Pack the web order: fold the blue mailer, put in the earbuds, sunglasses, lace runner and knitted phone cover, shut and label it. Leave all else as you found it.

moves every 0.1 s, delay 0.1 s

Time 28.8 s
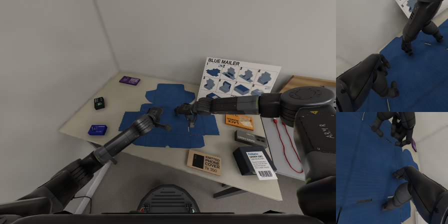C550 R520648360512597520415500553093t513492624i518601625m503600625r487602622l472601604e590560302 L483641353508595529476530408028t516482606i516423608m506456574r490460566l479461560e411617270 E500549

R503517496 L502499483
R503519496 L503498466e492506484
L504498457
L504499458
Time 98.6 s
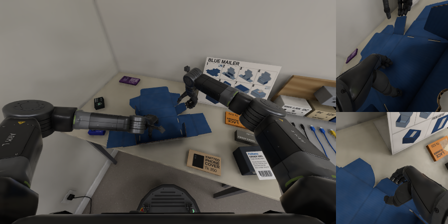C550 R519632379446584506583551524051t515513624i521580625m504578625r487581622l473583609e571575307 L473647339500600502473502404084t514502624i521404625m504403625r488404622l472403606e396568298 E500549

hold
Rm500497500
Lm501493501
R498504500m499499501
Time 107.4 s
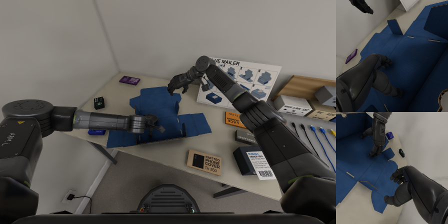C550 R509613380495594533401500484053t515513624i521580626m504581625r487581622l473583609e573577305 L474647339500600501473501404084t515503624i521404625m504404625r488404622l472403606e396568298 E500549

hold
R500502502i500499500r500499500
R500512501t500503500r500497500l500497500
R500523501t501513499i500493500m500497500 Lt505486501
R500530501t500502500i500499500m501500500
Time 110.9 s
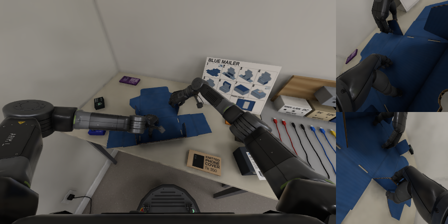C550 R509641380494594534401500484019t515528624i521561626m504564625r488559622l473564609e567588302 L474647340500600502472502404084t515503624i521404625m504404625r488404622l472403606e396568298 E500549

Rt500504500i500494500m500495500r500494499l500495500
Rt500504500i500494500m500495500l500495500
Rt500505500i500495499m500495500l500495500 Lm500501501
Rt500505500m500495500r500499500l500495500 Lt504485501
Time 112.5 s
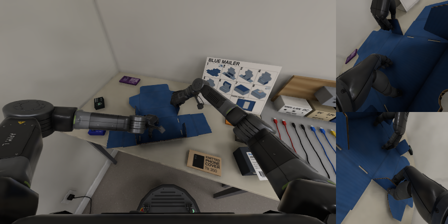C550 R509639378494592538401500483000t515538624i522551626m505551624r487548622l472548609e572589300 L474647339500600501472502404085t515504624i521404625m504404625r488404622l472403606e396568298 E500549

R503489479507500501500
R502491478507500501500 Lm499501502
R502493477507500502500 Lm498501502
R502497476507500502500 Lt506482502m498500502
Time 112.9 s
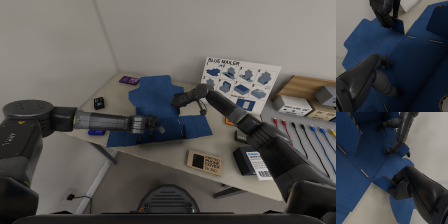C550 R510635371493587548401501484000t515538624i522550626m505551624r488547621l472548609e582593293 L474647339501600501472501404085t514504624i521404625m506405625r488404622l472403606e396568298 E500549

R502501475506499501500 Lm497500502
R502506474506499501500
R503511475506500501500e519507480
R503515476505500501500 Lm496500502
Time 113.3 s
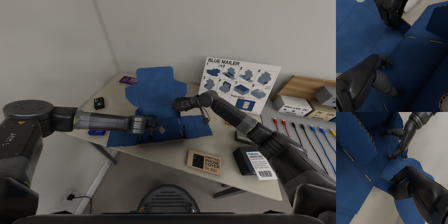C550 R511633364490581558401500483000t514538624i522550625m505550623r487548621l472548609e591596286 L474647339501600502471502404084t514503625i521404625m506405625r488404622l472403606e396568298 E500549

R503518478505500501500t507529486i497483491r502494497
R503520480504500501500 Lt506484501
R502518487502500500500
hold
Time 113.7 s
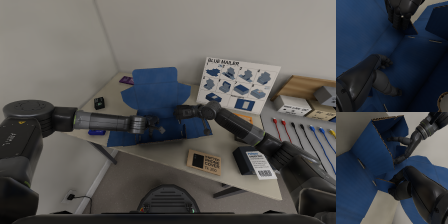C550 R512636356489574566401500484000t512538624i522550625m505550623r488549622l472548609e597599279 L474647339501600502471502404083t514501625i521404625m505404626r488404622l472403606e396568299 E500549

Rt509529487i497483492r501495497 Lt507486501m496501501
Lt507487501
Rt510529487 Lm496501500
Ri499482491r500496498
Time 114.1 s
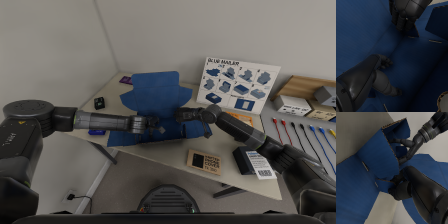C550 R512637355489573568401500484000t512538624i520550625m505550623r488549621l472548609e598600277 L474647340501600502471502404082t515501625i521404625m504404626r488404622l472403606e396568299 E500549

L496508500t503492500i500504500m499503500r500503500l500503501
L496491500t501490500i500510500m501508500r500509500l500508503e497492500
Rt511529486 L495469501499495500500t500489500i500512500m501512500r500511500l500509503e493480500
L492445502496487498500t498490500i500512500m501512500r500511500l500510502e489467499
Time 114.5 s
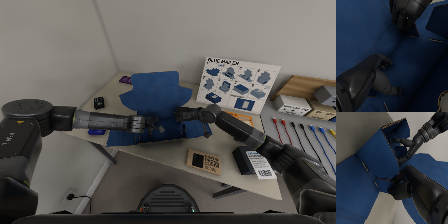C550 R512637354488573567401500483000t512538624i520550625m505550623r487549621l472548609e598600277 L473647339500600500472500404073t517495625i521409625m503406625r488408622l472407608e395567298 E500549

L485439499491478496500t499490500i500512500m500512500r500512500l500512500e487466496
L477448497488470494500t499491500i500512500m500512500r500512500l500511500e485473492
L472463496486465491500t500491500i500512500m500512500r500512500l500510499e482482488
L469477497486463489500t500491500i500512500m500512500r500512500l500511500e480489485
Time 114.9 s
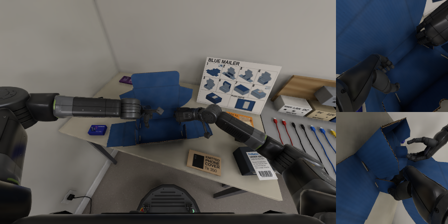C550 R512637354489573567401500483000t513538624i520550625m505550623r487549621l472548609e598600277 L468625338507599492499492400045t515483625i521424626m504422625r488423622l472422609e390555297 E500549

L469487496487464488500t500490500i500505500m500512500r500508500l500511500
L468495495488463487500t500490500i500506500m500506500r500506500l500505500
Rt512529486 L468501495490464486500t500495500m500505500r500504500l500503500
L469508494493464485500t500497499m500502500
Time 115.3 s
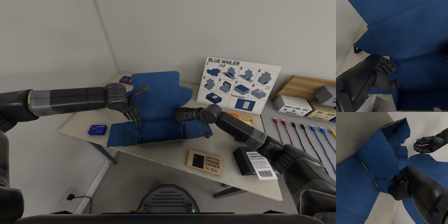C550 R512637354489573567401500483000t513538624i520551625m505550623r487549621l472548609e598600276 L456618335531594484545471416022t515472625i521435626m504436626r488435622l472434609e382553289 E500549

L470514493495464484500r500501500
L471522492496463483500t500499500e477511468
L473530494498466485500e481511471
L479540495499473488500
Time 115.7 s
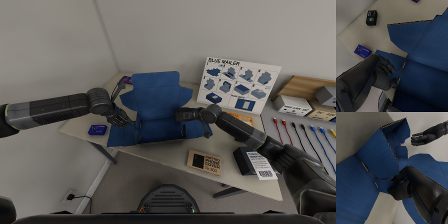C550 R512637354489573567401500483000t514538624i520551625m505550623r487549621l472548609e598600276 L445623333556583499571451450016t515469624i521438626m504438626r488437622l472435609e372558277 E500549

L486541496500482492500
L494526498500491496500
L498509500
L501500501
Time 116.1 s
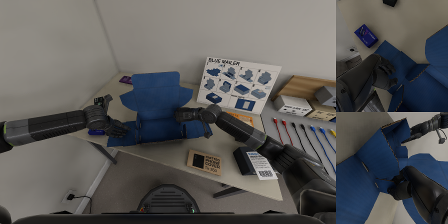C550 R512637354489573567401500483000t515538624i520551625m505550623r487549621l472548609e598600277 L439637332564575516576441471016t515469625i521438626m504438626r488437622l472435609e369563271 E500549

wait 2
L501500501
hold
L502500502
hold
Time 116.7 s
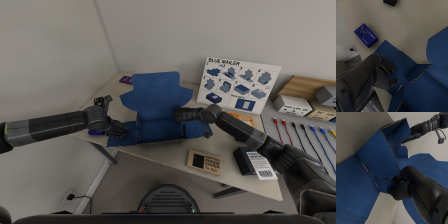C550 R512637354489573567401500483000t515538624i520551625m505550623r487549621l472548609e598600277 L439637332564575516576442471016t515469625i521438626m504438626r488437622l472435609e369564271 E500549

hold
hold
L500508502
L500517502
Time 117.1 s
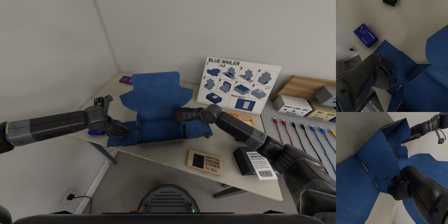C550 R512637354489573567401500483000t515538624i520551625m505550623r487549621l472548609e598600277 L439637332564575516576442471016t515469625i521438626m504438626r488437622l472435609e369564271 E500549

Rt510528487i499481491m500494497r501497499 L500522502
L500520502
L500513501
hold
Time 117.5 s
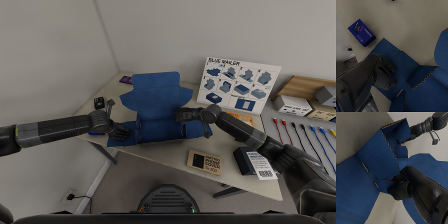C550 R512638354489573567401500483000t515538624i520550625m504550623r488549621l472548609e598600277 L438645333564575516576442471014t515469625i521438626m504441624r488442620l472435609e370567272 E500549

Lm500496501r499495501
Lm500495502r499494502
Lm500494502r499492502
R498499501499500496500
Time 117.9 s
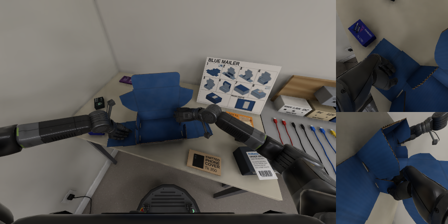C550 R512638354489573567401500483000t515538624i520550625m504550623r488549621l472548609e598600277 L438645333563576516576443471014t515469625i521438626m504442624r488442620l472435609e370567272 E500549

R493485500500500489500 Lm500493503r498491502
R487470500501500484500 L501506500m500492503r498490503
R484462499502500482500 Lr498489503
R481461497502500482500t504527488m500496498 Lm500491503
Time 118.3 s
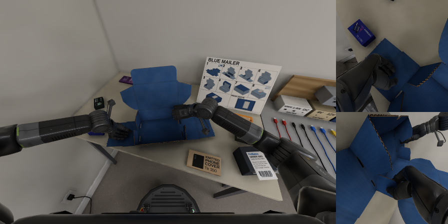C550 R510630354501574568403516483000t519539624i521551626m504549623r488547620l472548609e595597281 L438645333563576516576443471014t515469625i521438626m504441625r488441620l472435609e370567272 E500549

R479463497502500482500 Lr498488503
R476464496502500481500 Lm499490503r498487503
R475465496502500481500 Lm499490502
R480472496501500485500t503527488i498479490 Lr498486504
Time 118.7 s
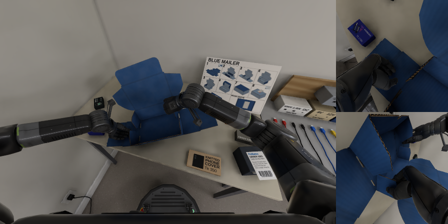C550 R502615353519569570410541485000t519539624i520551626m503549623r488547620l472548609e584590295 L438645333563576516576442471015t515469625i521438626m504440625r488441620l472435609e370567272 E500549

R489484498 Lm500490502r498486504
R501502499500500502500 Lm500489503r498485504
R513519501499500511500t502527487i497480490 Lr499484504
R521530502498500516500 Lm500489503
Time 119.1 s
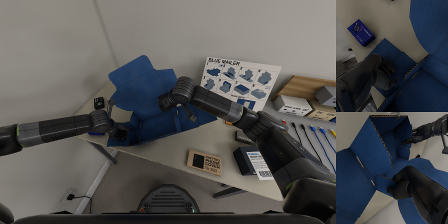C550 R500612353524567570413547485000t519539624i522551626m503549623r488547620l472548609e577585301 L439644333564576516576442471015t515469625i521438626m504439625r487440621l472435609e371567272 E500549

R523535502497499518500t501527487 Lr499484504
R520536502497499519500 Lm499489503r498483504
R517537502498499519500
R514537501498500519500t500526488 Lr498483504
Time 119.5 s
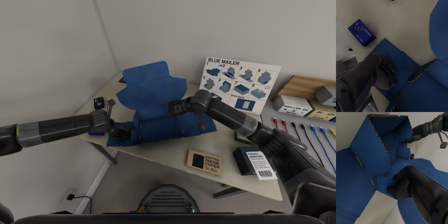C550 R508626354506573568404523484000t519539624i522551626m503549623r488547620l472548609e590594289 L438644333563576516576442471016t515469625i521438626m504438625r488439621l472435609e370567272 E500549

R513538501498500519500
R510531501498500515500 Lr498483504
R505517501499500508500 Lr498482504
Rt501529486i498482492m501496498
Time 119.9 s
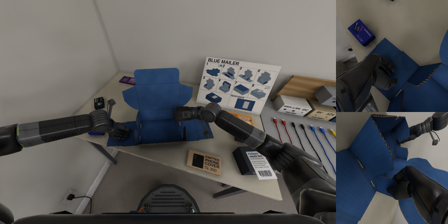C550 R512636354489573567401500484000t517539624i522551626m503550623r488548621l472548609e597599278 L439644334564575516576442470017t515469625i521438626m504436626r488438621l472435609e370567273 E500549

hold
Lm499493502r498483504
Lm499494502
hold
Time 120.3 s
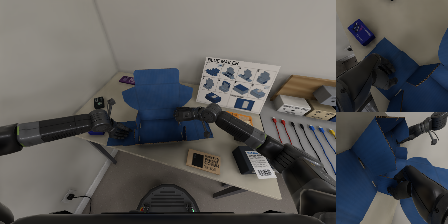C550 R512636354489573567401500484000t515541623i518553626m504551624r488549621l472548609e598600278 L439644334564575516576442470017t515469625i521438626m504436626r488438622l472435609e370567274 E500549

R501512504t503525488i501482492m501495497 L498506500t500503500i500497500m499491502r498480503l500497500
R502513502t503522490i501483493m501496498 L498496500t500509500i500491500m499485501r499477502l500492500
R503513500499502499500t502520491i500485493r500498499 L497484500t500514500i500486500m499482500r499470500l500488500e495489495
R503513498499503499500t502518492i499485494m500496498 L497475501t500517500i500484500m500477498r500467498l500484500
R504512497t502517493i500486494m500496498 L501470500501501500500t500517500i500483500r501469494l500482499
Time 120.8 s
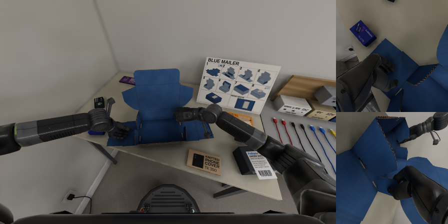C550 R513637354489573567401500485000t515541623i520553626m504552624r488549621l472548609e598600277 L439641333564576516576442471036t515477625i521430626m503423627r487421623l472428609e370565273 E500549

R505511498498502500500t502515494m500496498 L507470499501505503500t500518500i500483500m501489499r501491498l501486499
R505511498498502500500i499486495 L512470498500508506500t500518500i500482500m501490500r500499501l501488497
R504510499t502514495 L515471497500510508500t500517499i500486500m500488500r500500502l500488495
R504509499499502499500 L516473497500510508500t500513498i500490499m500488500r500495501l500490495
